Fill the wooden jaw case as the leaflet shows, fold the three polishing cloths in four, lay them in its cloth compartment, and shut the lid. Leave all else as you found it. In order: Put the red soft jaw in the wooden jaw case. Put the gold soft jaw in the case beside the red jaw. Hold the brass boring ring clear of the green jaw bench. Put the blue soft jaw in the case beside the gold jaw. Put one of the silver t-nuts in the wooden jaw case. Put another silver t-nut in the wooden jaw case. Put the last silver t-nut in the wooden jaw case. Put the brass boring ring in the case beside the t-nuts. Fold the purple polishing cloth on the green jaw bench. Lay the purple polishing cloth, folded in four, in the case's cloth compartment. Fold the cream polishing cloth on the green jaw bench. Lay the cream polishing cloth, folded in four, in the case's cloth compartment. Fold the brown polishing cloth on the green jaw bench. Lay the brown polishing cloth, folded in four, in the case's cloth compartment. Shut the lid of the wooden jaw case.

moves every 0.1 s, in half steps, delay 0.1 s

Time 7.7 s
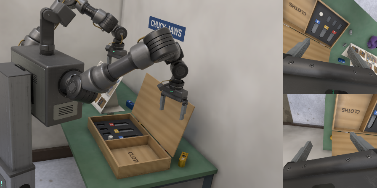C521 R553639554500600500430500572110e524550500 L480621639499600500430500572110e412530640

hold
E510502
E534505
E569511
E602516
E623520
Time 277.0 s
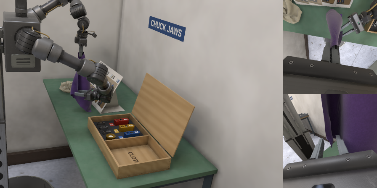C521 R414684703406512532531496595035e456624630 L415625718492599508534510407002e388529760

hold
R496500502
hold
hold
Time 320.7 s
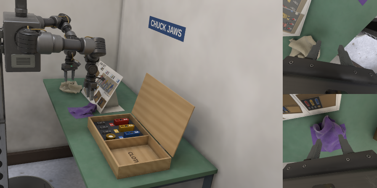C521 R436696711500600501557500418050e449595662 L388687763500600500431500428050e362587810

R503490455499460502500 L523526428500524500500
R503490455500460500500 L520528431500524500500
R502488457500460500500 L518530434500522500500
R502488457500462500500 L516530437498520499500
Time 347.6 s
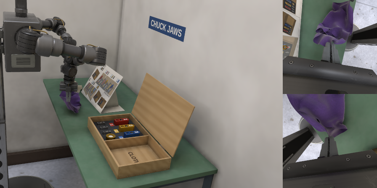C521 R404696693498599510599501515002e452605654 L395682741518590461409500458002e350594815

R525446476506492502500 L506454499506500502500
R526446477506490502500 L506454499505500504500
R526444477504490501500 L505456496505500504500
R525446479504490501500 L504458498505500504500e523454489
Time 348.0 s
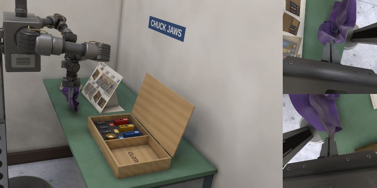C521 R409684688496599514598501522002e459595644 L396673740517592464409500458002e354585814

R525444479504492501500 L504458498506500502500e519454491
R525446479504492501500 L504458498506500502500
R525448479504492501500 L502460497505500504500
R526446482504490501500e517448446 L505458496505500504500
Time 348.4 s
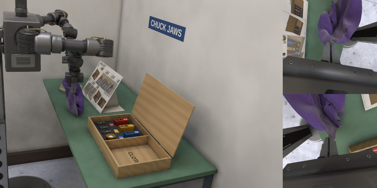C521 R413676684495599516597501526002e462589637 L396666740516593467409500458002e357579813

R524450480505490504500 L504462498505500504500
R525450483505492504500 L502464497506500502500
R523450482504492501500 L502464497506500502500
R523452485504492501500 L501468496
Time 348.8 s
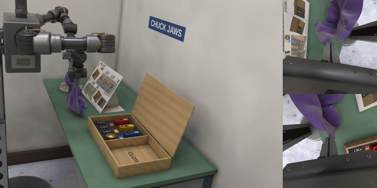C521 R418666681492598519595501532002e465580627 L397659740514594470409500458002e359573811

R522456484504492501500 L502470497503500502500
R519458487503494502500 L501472498505500504500
R518460488503494500500 L502472497
R518462488503494500500 L502474497503500502500
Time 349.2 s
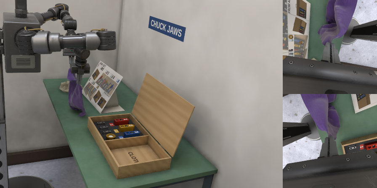C521 R422657678491597521593501536002e466574618 L398653739513595473409500458002e361567809

R518466488503494500500 L502476497503500502500
R515468489503496502500 L500480497e508470489
R513472492503496502500 L501482496503500500500e507474490
R510474493502496501500 L501484496503502500500
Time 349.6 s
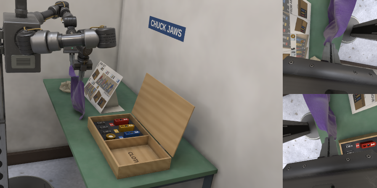C521 R426651676490597523592500540002e466570611 L398648739511596475409500458002e362562807

R510478493503496500500 L501486498
L502490501502500501500
hold
hold
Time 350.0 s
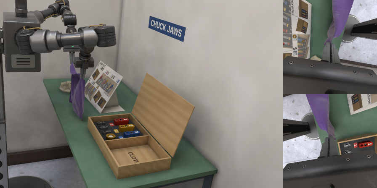C521 R428646674489596525591500542002e465567606 L398646738511597477409500458002e363559806

L500500500
hold
hold
hold
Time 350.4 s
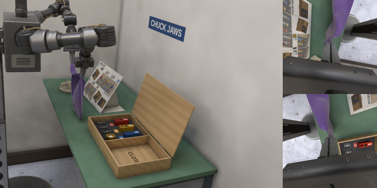C521 R428646674489596524591500542002e465567606 L398646738511597477409500458002e363559806

hold
hold
hold
hold
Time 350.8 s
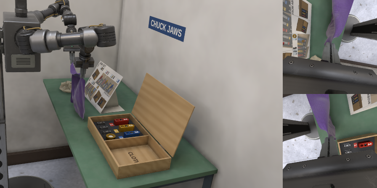C521 R428646674489596524591500542002e465567606 L398646738511597477409500458002e363559806

hold
hold
hold
hold
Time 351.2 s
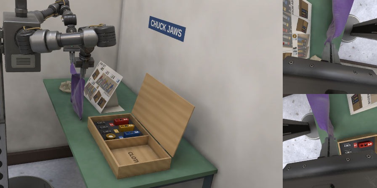C521 R428646674489596524591500542002e465567606 L398646738511597477409500458002e363559806

hold
hold
hold
hold
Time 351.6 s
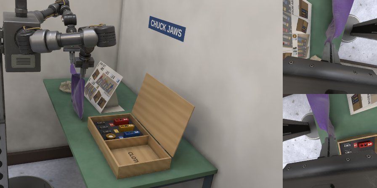C521 R428646674489596524591500542002e465567606 L398646738511597477409500458002e363559806

hold
hold
hold
hold
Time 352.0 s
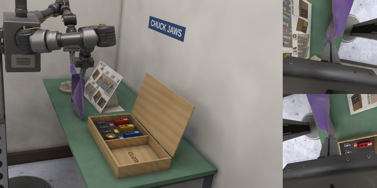C521 R428646674489596524591500542002e465567606 L398646738511597477409500458002e363559806

hold
hold
hold
R495500496498500503500 L494500498498500503500
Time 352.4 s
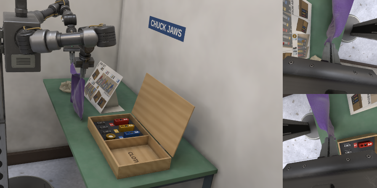C521 R428646674489596524591500542002e465567606 L398646738511597477409500458002e363559806

R487500493495500506500 L486500495497500508500
R477500488492498511500 L475502490495500514500
R467502484488498516500 L463504486494502518500
R458504477485498521500e501500506 L451506482492502524500
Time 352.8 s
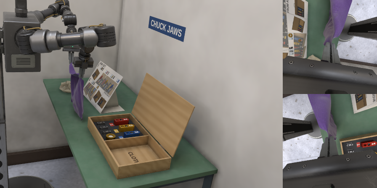C521 R425646673485597521591505542002e465567607 L395646737505597475409494458002e363559806

R450504474484498525500 L445506480492502529500
R445502470483498527500 L442504478492500531500
R443502469482498529500 L440504477491502533500
R446502469482498529500 L440504477489502532500
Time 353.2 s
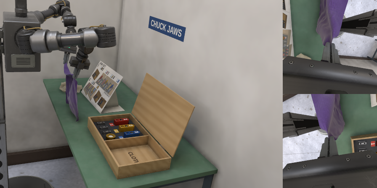C521 R416647668469595511588524541002e466568607 L385647733488595470412476460002e364561806

R446502469482498529500 L442504478489502532500
R445502470482498529500 L441504479489500532500e507514500
R446502473481498526500 L444504479491502530500
R452508475484498523500 L448508480491502526500
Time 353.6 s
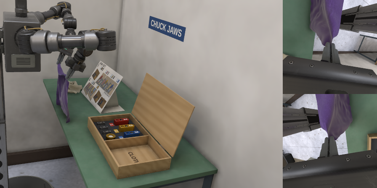C521 R405647662453588500581544538002e466573608 L374647729469588464418456463002e366564806

R459514478486498519500 L456514483494502523500
R470522483492500514500 L467524488495500516500
R479530488494500508500 L477532491
R487538493 L487540493
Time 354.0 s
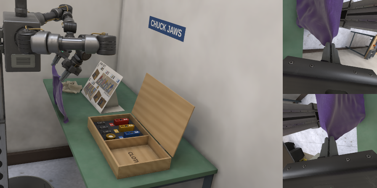C521 R398651658443582492575556535002e467580610 L366652726457581461425444465002e369570805

R492544497500500500500e501530508 L494542498501500498500
R500546500502500497500 L500544503502500497500
R506544502504500495500 L506544505502500494500
R515542506503500492500 L515544506503500492500
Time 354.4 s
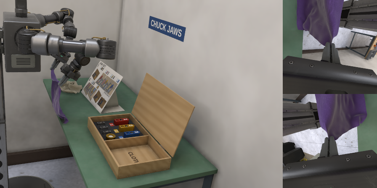C521 R397658658443582492575556535002e467585611 L366659726458582461424445465002e370575805

R523542509504500491500 L523542509504500491500
R531542515505500489500 L532540513505500489500
R535540516507500487500 L537540517505500489500e511512495
R539540518505500486500 L540540519507500487500e510512493
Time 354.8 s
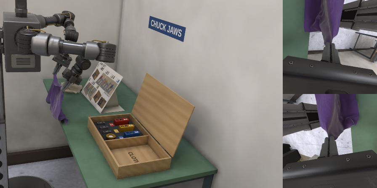C521 R402666660448585495578550537002e467589612 L370667728463585463421450464002e372580805

R542540518505500486500 L540540519507500487500e511510495
R542540518505500486500 L540540519507500487500
R542538520507500487500 L540536519505500486500
R540536519507500487500 L543536519505500486500
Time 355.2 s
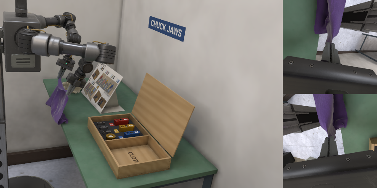C521 R409674664455589497582542538002e467591613 L378674732469589467418458462002e374582803

R543536519507500487500 L542536520507500487500
R545532520507500487500 L545532520507500487500
R546530521505500489500 L546528521505500489500
R548526522505500489500 L546524521504500491500
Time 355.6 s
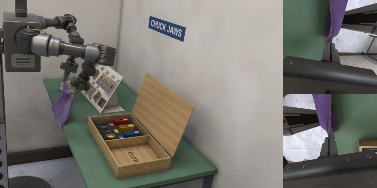C521 R417680667462592501585535540002e467594614 L386680735477592470415466461002e375585803

R548522522504500491500 L548522522504500491500
R550520524504500491500 L550520524504500491500
R550520524504500491500 L550520524504500491500
R550522524504500491500e499498512 L550520524504500491500
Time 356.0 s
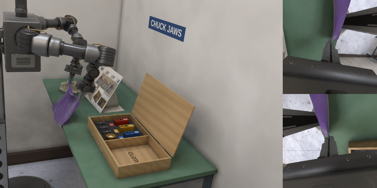C521 R426685672467594503587529541002e466595615 L395685740482594472413471460002e376587802

R550520524504500491500 L550520524504498491500
R550520524504502491500 L550520524504498491500e514500491
R549520521504500491500 L548520522504500491500e513500489
R543518519503500492500 L543518519503500492500
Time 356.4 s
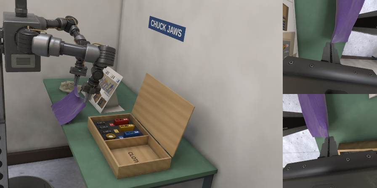C521 R436689676472596506588523541002e466595618 L404689744487596475412477459002e378588800

R537516517503500492500 L538516515503500492500
R528510513 L528510513
R519508508502500497500 L519506508502500497500
L509504504
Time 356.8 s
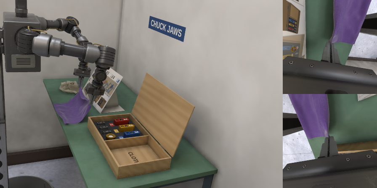C521 R442691679476597507589519541002e466596620 L411691747491597476411481459002e380589799

R502502501501500498500 L503502500501500498500
L500500500
hold
R500498500
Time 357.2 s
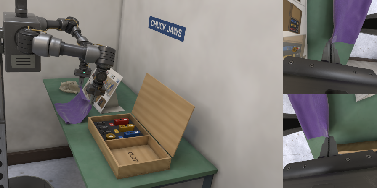C521 R443692679477597508589518541002e466596620 L412692747492597477411482459002e380589799

hold
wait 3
R497494498 L494494498
R491488496499500502500 L491488496499500502500
R483478493498500506500 L483478493498500506500
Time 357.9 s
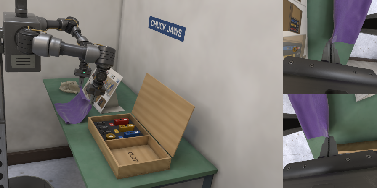C521 R443691679477597508589518541002e466596620 L411692747492597477411482459002e380589799

R477470488496500509500 L477470488496500509500
R471460486495500511500 L469460485495500511500
R463454483495500511500 L463454483495500511500
R460450481493500513500 L461450482495500514500
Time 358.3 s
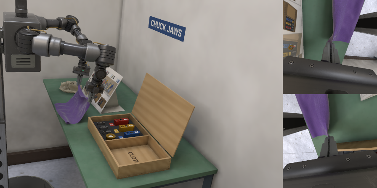C521 R439685677472596505588524541002e466592618 L407685745486596474412476459002e378585800

R458448482495500514500 L460450481495500514500
R460448483495500514500 L460450481495500514500
R460450481494500515500 L460450481492500514500
R460448481492500514500 L460448481492500514500
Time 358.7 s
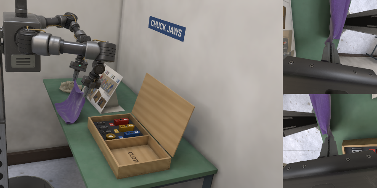C521 R432677674465594503586531540002e467589616 L400677742480594472414469460002e377581801

R460448481492500514500 L458448482492500514500
R460450483494500515500 L460450483494500515500
R460450483493500517500 L461450482493502517500
R461452482492500519500 L461452482492502519500e496474499
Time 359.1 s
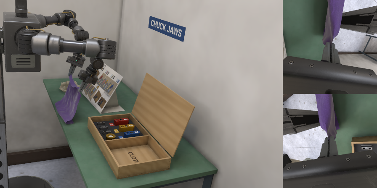C521 R424666670456590499583541538002e467584614 L392666738470590467418459461002e374576803

R462454480492500519500 L462454480492500519500
R461454482490500520500 L461454482490500520500
R463454483490500520500 L463456483490500520500
R462454485490500520500 L463454483490500520500
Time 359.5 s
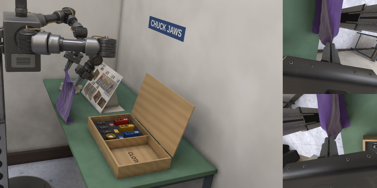C521 R417659667447585495578551536002e467582612 L386659735461585463422449464002e373573803

R463454483490500520500e500486493 L461454482490500520500
R461454482490500520500 L461454482490500520500
R464454481490498520500 L461454482490500520500
R463460483492500519500 L463460483492500519500
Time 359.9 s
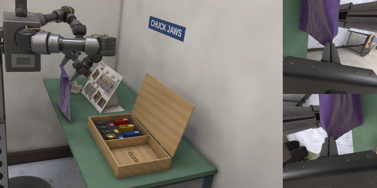C521 R410649664436576489570564532002e467580611 L378649732450576458430436468002e371571804

R465464484494500515500 L466464483494500515500
R465472484496500512500 L467474484495500511500
R467480484496500509500 L467478484496500509500
R469486485497500508500 L468486487
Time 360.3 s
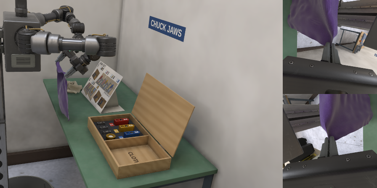C521 R404643661430570486564571530002e467580609 L372643729444570455436429470002e370570805

R471490486 L468490487498500506500
R471494486 L471494486
R472496487499500502500 L473496486
R475502490 L478502489
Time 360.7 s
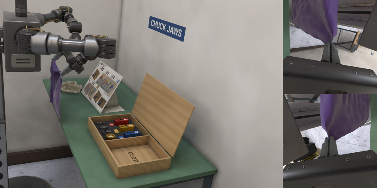C521 R398641658427567485562573529002e467582608 L366641726442567454439427471002e368571806

R481510492500500500500 L481510492
R486520495501500498500 L486520495500500497500e499508502
R492526497502500497500 L491526496501500496500
R497530498504500495500 L497530498502500494500
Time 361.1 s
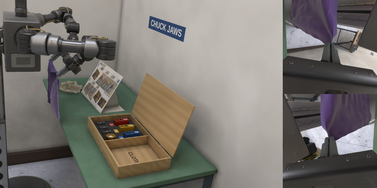C521 R394643657428567485562573529002e467584607 L363643725442567454438427471002e368573807

R498532499503500492500 L498532499502500494500
R498534499503500492500 L498534499502500494500
R497534498502500494500 L497534500505500494500
R497534498504500495500 L497534500505500494500
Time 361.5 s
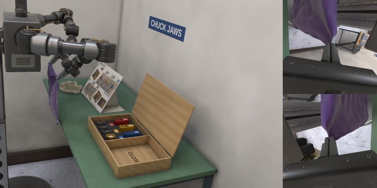C521 R394649656430570487565570530002e467588608 L362649724444570455436429470002e368576806

R497534498502500494500 L498534499503500492500
R498530499503500492500 L498530499502500494500
R498526499e500506507 L498526499502500494500
R498518499502500497500 L498518499
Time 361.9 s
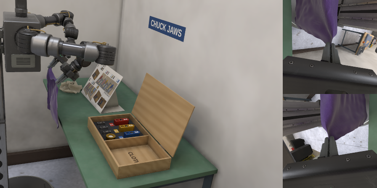C521 R393655656433573488567567531002e467591609 L362655724447573457433433469002e370580806

R498512499 L498512499
R500506500501500498500
L500502500501500498500
hold
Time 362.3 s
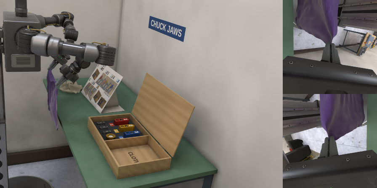C521 R393658656434574488568566532002e467592610 L361658724448574457432434469002e370581806

hold
hold
hold
hold
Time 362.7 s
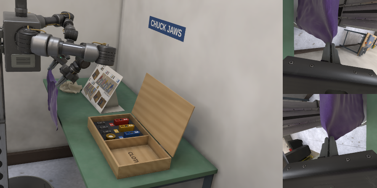C521 R393658656434574488569566532002e467592610 L361658724449575457431435468002e370581806

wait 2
R503504502501500498500 L503504502
R506508505502500497500 L508508503502500497500
R514516508502500494500 L515516506502500494500
R522522511504500491500 L523522509504500491500
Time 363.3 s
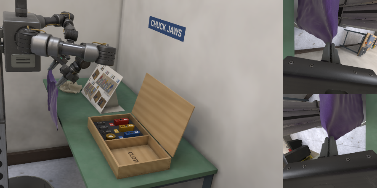C521 R394658656435575489569565532002e467592610 L362658724449575458431435468002e370581806

R529530514507500487500 L531530515507500487500
R534534515508500486500 L534532517508500486500
R537536517507500483500 L537536517507500483500e506504495
R539536518507500483500 L538536515507500483500e508506496
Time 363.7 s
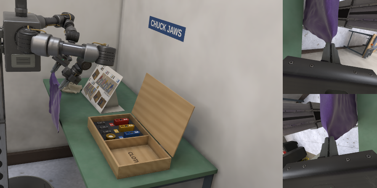C521 R399663659440580491573559534002e467593611 L367663727454580460427441466002e371583805

R536536519507500483500 L538536515507500483500e509504494
R536536519507500483500 L539536518507500483500
R536536519507500483500 L537536517507500483500
R539536518507500483500 L539534518509498484500
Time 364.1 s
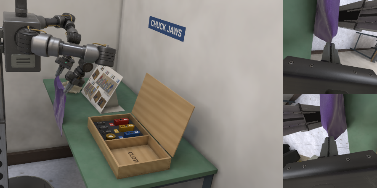C521 R405670662449586495579549537002e467594612 L374670730463586464421451464002e373584804

R539534518509500484500 L539534518508498486500
R540532519508502486500 L540532519508500486500
R540528519507502487500 L540530519505500486500
R543526519504500488500 L543526519504500488500
